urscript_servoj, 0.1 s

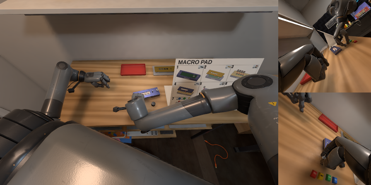R joints 82 17 -108 114 29 -76 118, 376 151 26, 0 0 -100, 96 28 0, 7, tips 16 33 123, 24 56 125, 6 56 124, -14 43 56. L joints -13 31 29 106 102 -87 -71, 420 359 66, 25 -47 -85, -40 75 -53, 0, tips 23 -44 81, 23 -47 124, 6 -44 75, -13 -41 67. Torso joints 633. Head 22 56. Camera 116 26 595, 52 21 -83, 37 -93 0
servoj([1.4267, 0.2927, -1.8818, 1.9938, 0.5067, -1.3284, 2.0587]) # right
rq_move(237) # right
set_thumb([0.016, 0.033, 0.123]) # right
set_index([0.024, 0.056, 0.125]) # right
set_middle([0.006, 0.056, 0.124]) # right
set_ring([-0.014, 0.043, 0.056]) # right
servoj([-0.2352, 0.5393, 0.4999, 1.8585, 1.7854, -1.5237, -1.2447]) # left
rq_move(255) # left
set_thumb([0.023, -0.044, 0.081]) # left
set_index([0.023, -0.047, 0.124]) # left
set_middle([0.006, -0.044, 0.075]) # left
set_ring([-0.013, -0.041, 0.067]) # left
set_torso([0.633])
set_head([0.3824, 0.9779])

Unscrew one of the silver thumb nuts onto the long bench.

servoj([1.4179, 0.2896, -1.8907, 1.9828, 0.4955, -1.3209, 2.0600]) # right
rq_move(255) # right
set_thumb([0.019, 0.042, 0.121]) # right
set_index([0.023, 0.048, 0.122]) # right
set_middle([0.006, 0.055, 0.124]) # right
set_ring([-0.013, 0.042, 0.057]) # right
set_index([0.024, -0.046, 0.123]) # left
